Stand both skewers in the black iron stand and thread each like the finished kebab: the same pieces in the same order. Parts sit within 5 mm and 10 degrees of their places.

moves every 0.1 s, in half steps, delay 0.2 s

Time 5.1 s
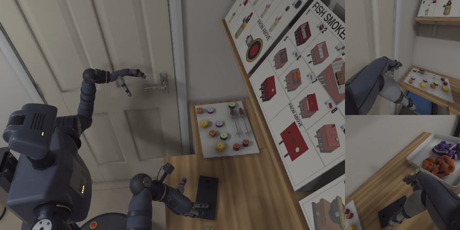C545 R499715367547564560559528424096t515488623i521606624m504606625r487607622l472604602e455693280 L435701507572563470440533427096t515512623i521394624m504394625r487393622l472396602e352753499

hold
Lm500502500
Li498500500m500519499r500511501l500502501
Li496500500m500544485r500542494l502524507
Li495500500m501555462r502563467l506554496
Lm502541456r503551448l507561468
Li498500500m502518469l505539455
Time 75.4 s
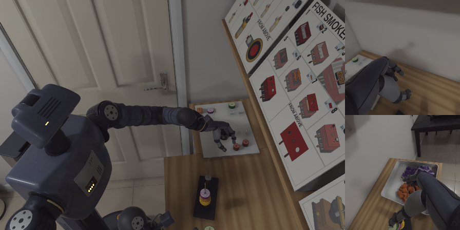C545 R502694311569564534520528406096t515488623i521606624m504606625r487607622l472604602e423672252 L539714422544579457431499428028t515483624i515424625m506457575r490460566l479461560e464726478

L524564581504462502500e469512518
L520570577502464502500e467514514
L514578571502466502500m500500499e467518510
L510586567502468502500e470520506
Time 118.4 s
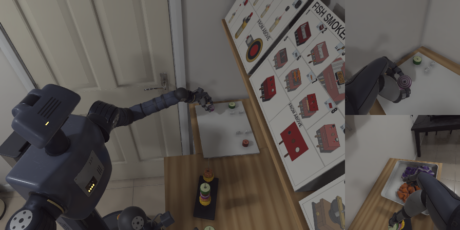C545 R502694311569564534520528406096t515488623i521606624m504606625r487607622l472604602e423672252 L528755514554581477460500408020t515478624i514429625m507456565r490460558l478460553e415738489

L497446412500530502500
L495448412498532502500
L493450407498534500500r500499499e505480520
L491454403498536500500
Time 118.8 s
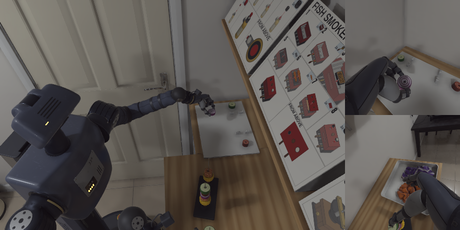C545 R502694311569564534520528406096t515488623i521606624m504606625r487607622l472604602e423672252 L527743495548582467443500418021t515478624i514429625m507456563r490459557l478459551e415736492

L491456401500538500500
L493458403500536500500m500499500r499499499
L493456403500536500500
L491454403498536500500
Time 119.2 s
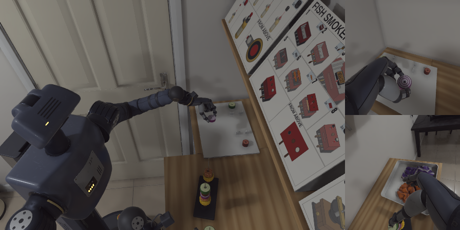C545 R502694311569564534520528406096t515488623i521606624m504606625r487607622l472604602e423672252 L524733473537582456423500436021t515478624i514430625m507455563r490458556l478459551e418732496

L491456403498534500500e539468518
L493458405500530500500e545464519
L491462405500528500500e549466515
L489466403498524500500e554468509
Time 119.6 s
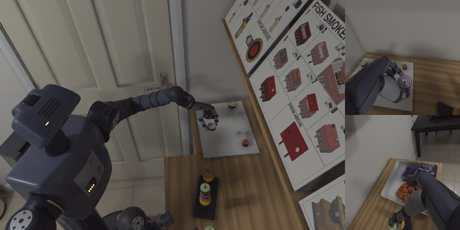C545 R502694311569564534520528406096t515488623i521606624m504606625r487607622l472604602e424672252 L522724452525582448410500457021t515478624i514430625m507455563r489457556l478458551e427725499

L488468399498518500500e560466505
L484470397498510500500
L484476399
L485482405
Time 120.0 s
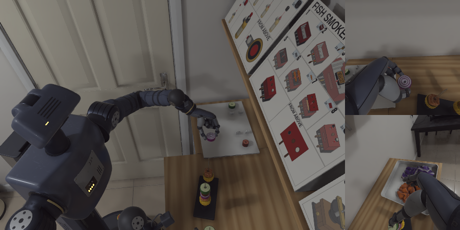C545 R502694311569564534519528406096t515488623i521606624m504606625r487607622l472604602e424672252 L519717430517582444404500472021t515478624i514430625m507455563r489457556l478458551e440717500

L488490419
L489498441
L492502465500502500500
hold
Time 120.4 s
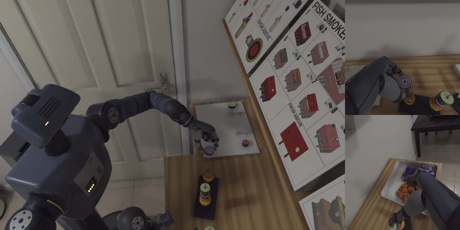C545 R502694311569564534519528406096t515488623i521606624m504606625r487607622l472604602e424672252 L516714410516581444404500472021t515478624i514430625m507455563r489457556l478458551e455718492

L498500498
hold
hold
L502508500
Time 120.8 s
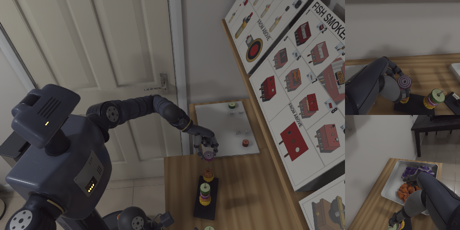C545 R502694311569564534520528406096t515488623i521606624m504606625r487607622l472604602e423672252 L515714408516581444404500473021t515478624i514430625m507455563r489457556l478458551e456719491

L502520500
L500532500
L500544500
L500560498t500483496i503516497r500499500
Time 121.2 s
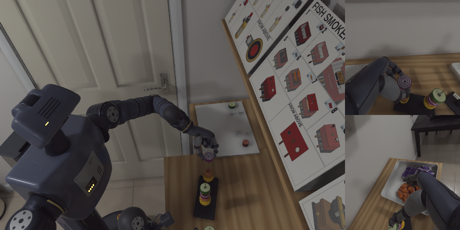C545 R502694311569564534520528406096t515488623i521606624m504606625r487607622l472604602e423672252 L515717408516581444404500473021t515478624i514430625m507455563r489457556l478458551e454721491

L498572498
L498570500
L498560502t500487497i501512497
L500544502t500496499i500504499
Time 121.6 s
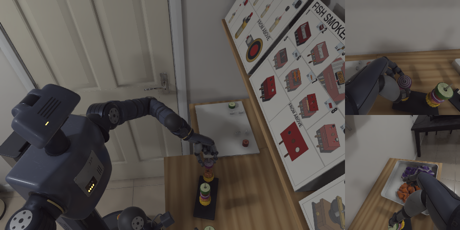C545 R502694311569564534520528406096t515488623i521606624m504606625r487607622l472604602e423672252 L515731407516581444404500473021t515478624i515429625m507455563r490457556l478458551e446725492

L502528502t501501500i500499500
Lt500502500i500498500
L500502500t500503500i500497500
Lt500504500i500496500
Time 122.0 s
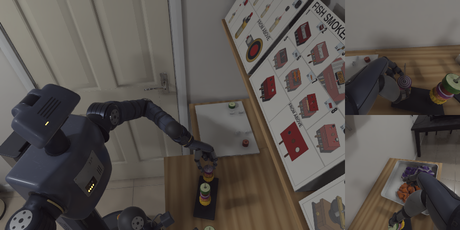C545 R502694311569564534520528406096t515488623i521606624m504606625r487607622l472604602e423672252 L516739408516581444404500473023t515480624i515428625m507455563r490457556l478458551e442727493

Lt500507500i500493500m500501505r500502503l501501504
Li500494500m500502507r500501503l500501503
Lm500502507r500502506l501502506
L500500504m500500506r500501503l500501503
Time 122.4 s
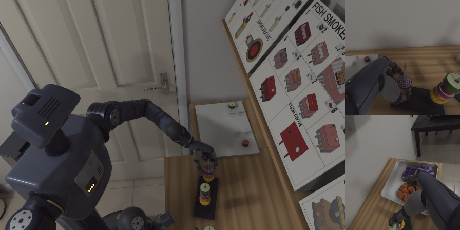C545 R502694311569564534520528406096t515488623i521606624m504606625r487607622l472604602e423672252 L515739408516581444404500473031t515485624i515422625m507455565r490458557l478459553e442727493

L499502520500494500500m500500504r500500502l500500503
L500504542500488500500m500500503r500500502l500500502
L504506564500480500500
L512506581500472500500r500500502l501500502
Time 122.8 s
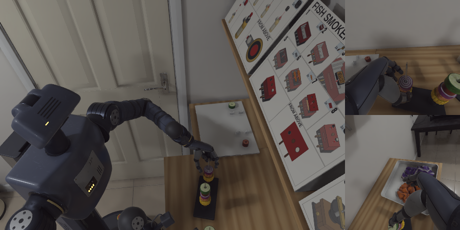C545 R502694311569564534520528406096t515488623i521606624m504606625r487607622l472604602e423672252 L516740411518581444405500470034t515487624i515420625m507456573r490459562l478460557e439726495

L521506583500466500500r500500502e467486522
L532504578500464500500t500496500i500503500r500501503l501500501e481496509
L540506570500464500500t501494500i501505500r500501502e494508498
L542508564500464500500t500497500i500503500e503516490
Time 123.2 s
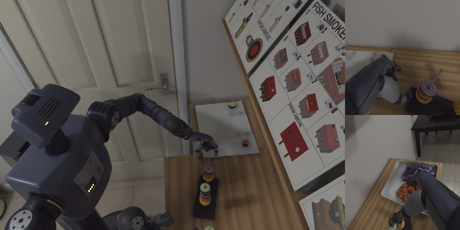C545 R501694311569564534520528406096t515488623i521606624m504606625r487607622l472604602e423672252 L519741428529581449413500450034t515487624i515420625m507457574r490459564l479460559e432723500

L543510556500464498500t500495500i500506500e513520483
L543512550500464498500t500501500i500499500
L545514547500464500500
L548516545500464500500i500497500
